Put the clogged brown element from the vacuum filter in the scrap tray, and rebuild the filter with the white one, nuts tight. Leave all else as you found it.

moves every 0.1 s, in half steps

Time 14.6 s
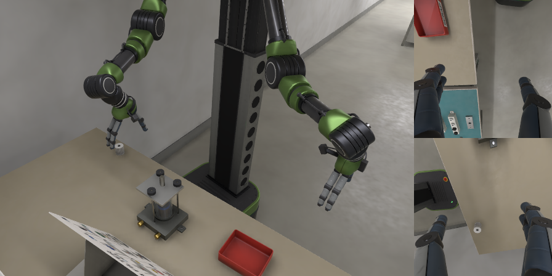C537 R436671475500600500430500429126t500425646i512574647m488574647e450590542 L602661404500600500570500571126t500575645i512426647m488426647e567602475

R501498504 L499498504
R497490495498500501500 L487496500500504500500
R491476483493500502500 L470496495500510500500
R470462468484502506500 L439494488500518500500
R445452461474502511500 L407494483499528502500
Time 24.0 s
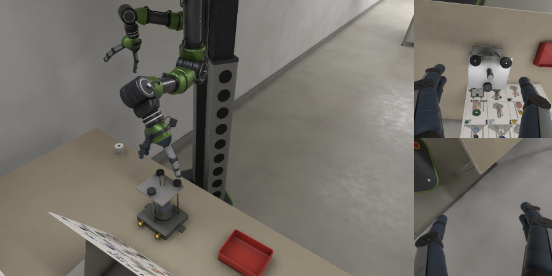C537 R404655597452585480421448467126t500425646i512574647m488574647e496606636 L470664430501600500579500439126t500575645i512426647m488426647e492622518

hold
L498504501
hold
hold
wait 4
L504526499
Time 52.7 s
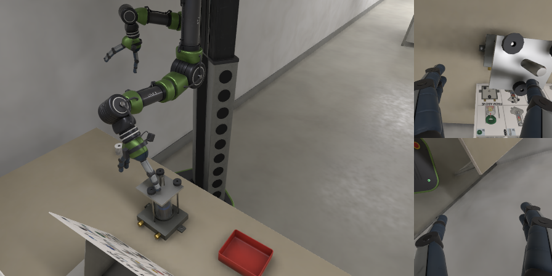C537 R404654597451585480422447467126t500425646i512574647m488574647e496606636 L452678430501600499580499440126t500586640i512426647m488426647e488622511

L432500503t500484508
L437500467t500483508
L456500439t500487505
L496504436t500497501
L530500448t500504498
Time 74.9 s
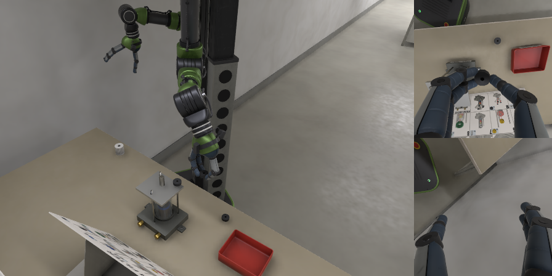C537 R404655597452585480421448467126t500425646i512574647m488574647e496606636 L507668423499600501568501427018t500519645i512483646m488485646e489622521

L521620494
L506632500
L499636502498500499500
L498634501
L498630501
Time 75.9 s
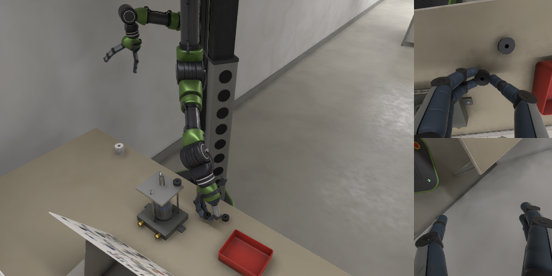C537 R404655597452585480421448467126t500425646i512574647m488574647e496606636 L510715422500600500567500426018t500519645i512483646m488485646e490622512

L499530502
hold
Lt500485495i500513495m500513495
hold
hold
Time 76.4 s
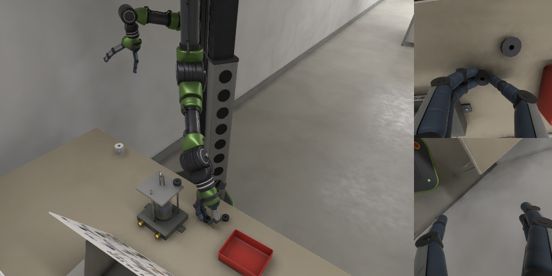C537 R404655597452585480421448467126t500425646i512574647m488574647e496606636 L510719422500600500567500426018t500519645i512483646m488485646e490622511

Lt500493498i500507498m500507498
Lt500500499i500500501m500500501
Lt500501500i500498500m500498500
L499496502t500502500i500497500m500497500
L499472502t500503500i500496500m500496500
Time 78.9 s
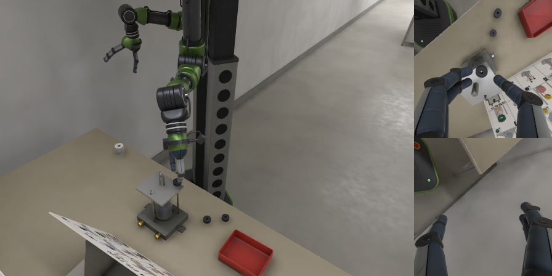C537 R404655597452585480421448467126t500425646i512574647m488574647e496606636 L485669424500600500525500403037t500528645i512474647m488473647e492621527

L493558502
L498540501
hold
hold
hold
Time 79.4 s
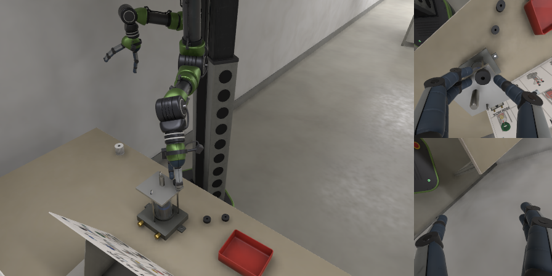C537 R404655597452585480421448467126t500425646i512574647m488574647e496606636 L484677425500600500524500403037t500528645i512474647m488473647e492621527

hold
Lt500496500i500505500m500505500
hold
Lt500496500i500505500m500505500
Lt500496501i500505500m500505500
Lt500496501i500505500m500505500
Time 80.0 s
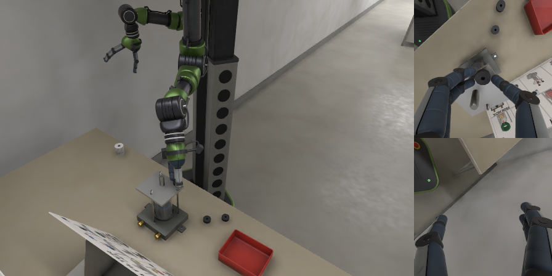C537 R404655597452585480421448467126t500425646i512574647m488574647e496606636 L484677425500600500524500403026t500523646i512480647m488479647e492621528

Lt500496500i500505500m500505500
Lt500494500i500505500m500505500
Lt500499500i500501500m500505500
Lm500505500
Lt500495498i500505498m500503499
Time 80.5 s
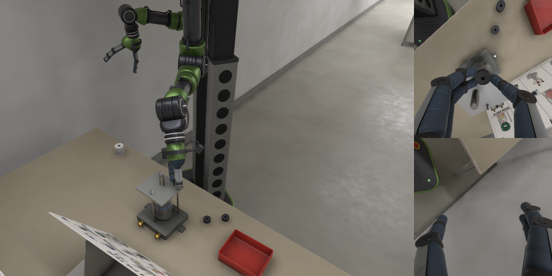C537 R404655597452585480421448467126t500425646i512574647m488574647e496606636 L484677425500600500524500403021t500521646i512481647m488484647e492621528

Lt500488495i500510497m500506497
Lt500486494i500511496m500508496
L502500501500492500500
L502498501500478500500t500489497
L500496500500464500500t500489497
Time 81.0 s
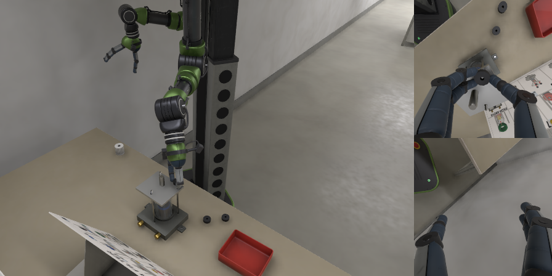C537 R404655597452585480421448467126t500425646i512574647m488574647e496606636 L484677425500600500531500405018t500519645i512482647m488484646e492621527

L500496500500456500500m500509497
L500496500500452500500
L500496500500452500500
L500496500500452500500
L499498502500452500500
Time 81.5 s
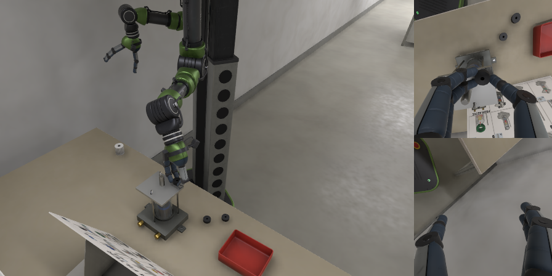C537 R404655597452585480421448467126t500425646i512574647m488574647e496606636 L484676424500600500561500421018t500519645i512482647m488484646e492622524

L499486502500460500500
L499464502
L513442506500492500500t500487496
L537432515502506501500
L571444527502516501500
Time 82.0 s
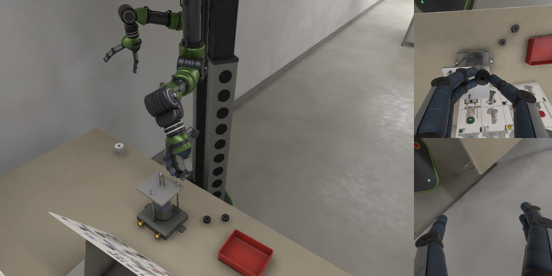C537 R404655597452585480421448467126t500425646i512574647m488574647e496606636 L487667426499600500570500428018t500519645i512482647m488484646e492622522

L601464538500524500500t500488495i500511496
L622484547501528498500
L629496551499530498500
L616522545499528498500t500487495i500512496m500511496
L590558535499522498500t500485494i500514495m500512495
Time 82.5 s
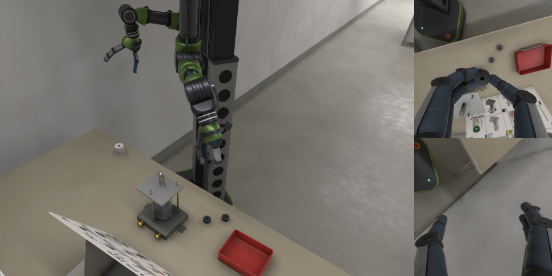C537 R404655597452585480421448467126t500425646i512574647m488574647e496606636 L511666435499600500554500416018t500518645i512482647m488484646e487620534

L556598521501514498500
L528624510
L512636503
L502640501
L500638500498500499500
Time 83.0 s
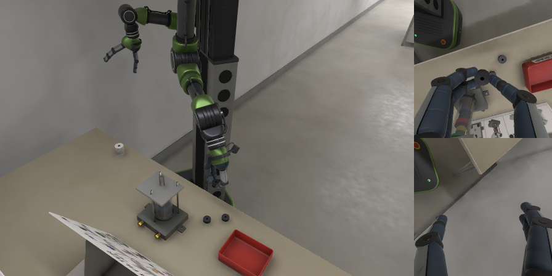C537 R404655597452585480421448467126t500425646i512574647m488574647e496606636 L516692437500600501551501414018t500518645i512482647m488484646e484620534

L499636502
L498622501
L499602502
L498578499
L499560502
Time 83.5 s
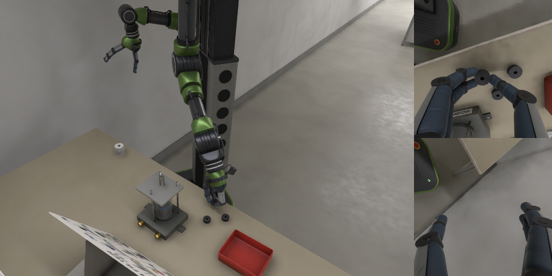C537 R404655597452585480421448467126t500425646i512574647m488574647e496606636 L516715437500600500551500414018t500518645i512482647m488484646e486621528

L500540500
L499522502
hold
hold
hold
Lt500492498i500507498m500506498
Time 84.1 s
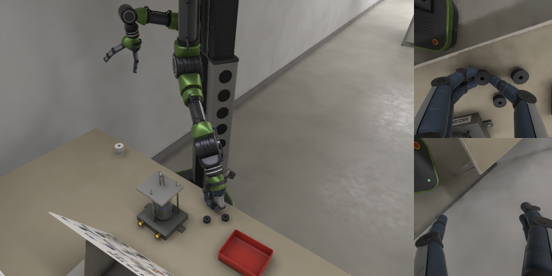C537 R404655597452585480421448467126t500425646i512574647m488574647e496606636 L516719437500600500551500414018t500518645i512483647m488484646e486621525

Lt500499500i500501500m500501500
Lt500502500i500498500m500499500
L500496500t500502500i500497500m500497500
L500472500t500503500i500496500m500496500
L500442500t500507500i500492500m500491500
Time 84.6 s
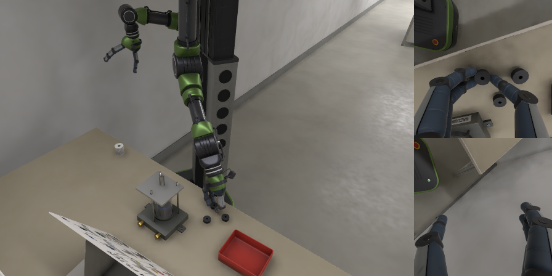C537 R404655597452585480421448467126t500425646i512574647m488574647e496606636 L516718437500600500551500414024t500521645i512480647m488482646e486621526

L500408500m500492500
L499386502t500504500i500495500
L501374502
L501370502
L499368502
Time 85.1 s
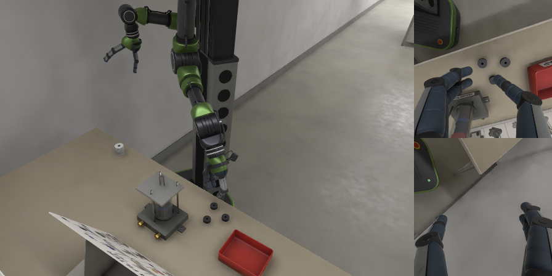C537 R404655597452585480421448467126t500425646i512574647m488574647e496606636 L516696437500600499551500414036t500527645i512473647m488474647e484620534

L500368500
L494370498
L485378495502498501500t500504500i500496500m500496500
L452408486502490501500t500513500i500488500m500487500
L418442475500480500500t500521500i500480500m500480500
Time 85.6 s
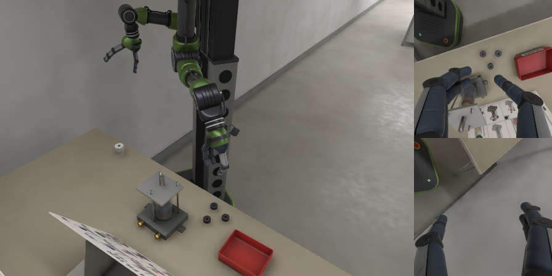C537 R404655597452585480421448467126t500425646i512574647m488574647e496606636 L514670436500600500552500414043t500531646i512470647m488470647e485620536

L391472467500472500500t500526500i500475500m500474500
L380488462500468500500t500528500i500472500m500472500
L376496461499468502500t500528500i500472500m500471500
L374500460499468502500t500521499i500483500m500483500
L379500464499470502500t500512499i500487499m500488499
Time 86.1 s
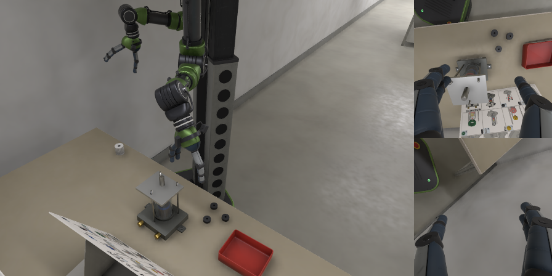C537 R404655597452585480421448467126t500425646i512574647m488574647e496606636 L490666429500600500569499427122t500571646i512431648m488431647e492621526

L387500466501472502500
L406498472501478502500
L427498478501484502500
L456498487500490500500
hold
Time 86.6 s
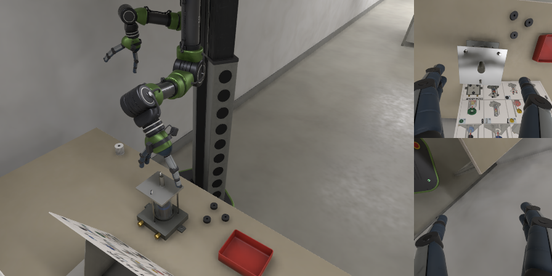C537 R404655597452585480421448467126t500425646i512574647m488574647e496606636 L471666422500600500579500439126t500575645i512425647m488426646e490622513

hold
hold
hold
L501520502
L502542501
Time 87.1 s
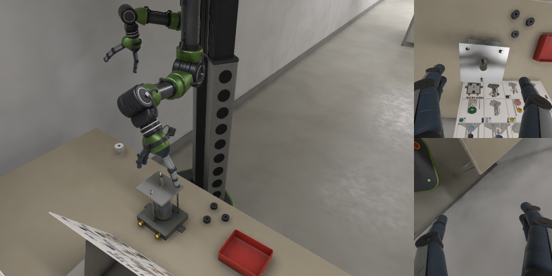C537 R404655597452585480421448467126t500425646i512574647m488574647e496606636 L470667422500600500580500439126t500575645i512425647m488426646e489622512

L501560502
L500564500
L499562502
L499554502
L501534502
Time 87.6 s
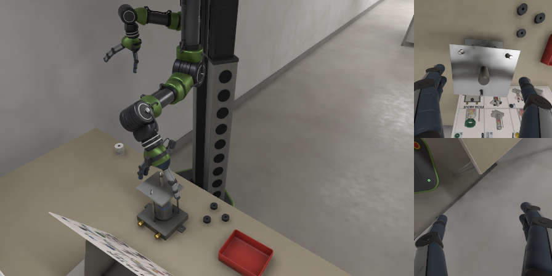C537 R404655597452585480421448467126t500425646i512574647m488574647e496606636 L470679422500600500580500439126t500575645i512425647m488426646e490622513

hold
L502504501
Lt500495500i500505500m500505500
hold
Lt500495500m500505500
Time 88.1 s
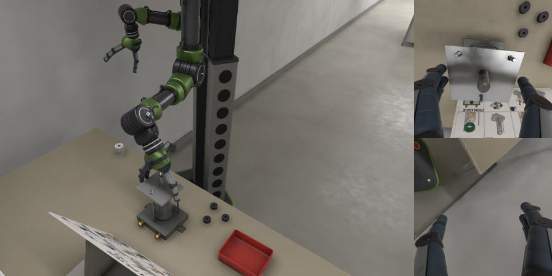C537 R404655597452585480421448467126t500425646i512574647m488574647e496606636 L471682422500600500580500439124t500571646i512430647m488430647e490622513

Lt500495500i500504500m500505500
Lt500495500i500504500m500505500
Lt500495500i500504500m500505500
Lt500495500i500504500m500499500
Lt500501500i500504499m500499500
Lt500494502i500503501m500506502
L499498502t500482503i500512503m500515503
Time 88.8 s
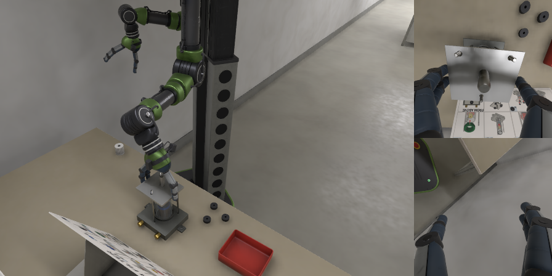C537 R404655597452585480421448467126t500425646i512574647m488574647e496606636 L471682422500600500580500439113t500565646i512435646m488435647e490622513

Lt500470502i500520504m500523503
Lt500468501i500524503m500525502
L499498502m500525502
L499486502i500524503m500526502
L499474502
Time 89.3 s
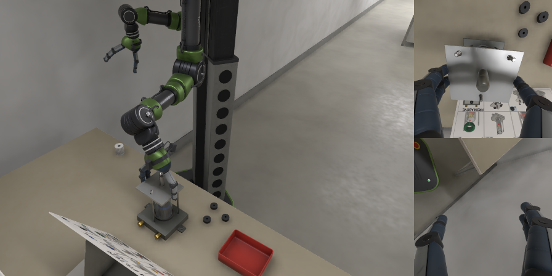C537 R404655597452585480421448467126t500425646i512574647m488574647e496606636 L471681422500600500580500440110t500563646i512436647m488436647e490622513

L499460502
L503452503
L520446504500504500500
L544444505500508500500
L581458507500512500500
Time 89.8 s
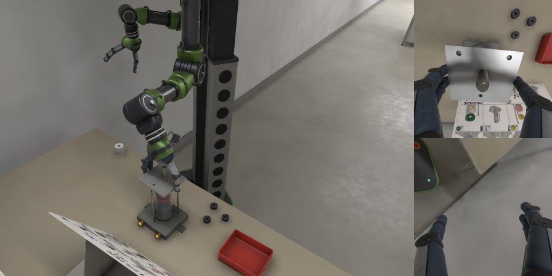C537 R404655597452585480421448467126t500425646i512574647m488574647e496606636 L475671422500600500578500437110t500562646i512435647m488435647e490622514

L610472510500516500500
L628488513500520500500
L633494515500522500500
L635498515498522499500
L631502514499522498500
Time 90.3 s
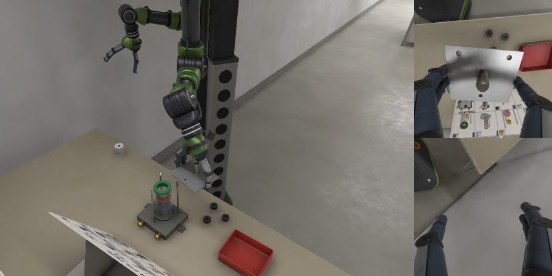C537 R404655597452585480421448467126t500425646i512574647m488574647e496606636 L501669425499600500568501427110t500562646i512435647m488435647e490622524

L618520510499518498500
L596544508499516498500
L561574506
L530594503
L510606503
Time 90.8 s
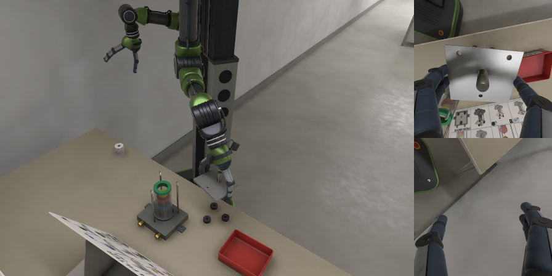C537 R404655597452585480421448467126t500425646i512574647m488574647e496606636 L516682427499600500561500421110t500562646i512435647m488435647e487622525

L502610501
L498610501
L498610501
L498602501
L499592502
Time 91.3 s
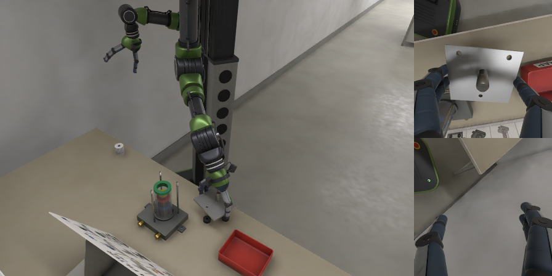C537 R404655597452585480421448467126t500425646i512574647m488574647e496606636 L517705427500600500562500421110t500562646i512435647m488435647e488622522

L498572501
L499556502
L500540500
L499532502
L499520502
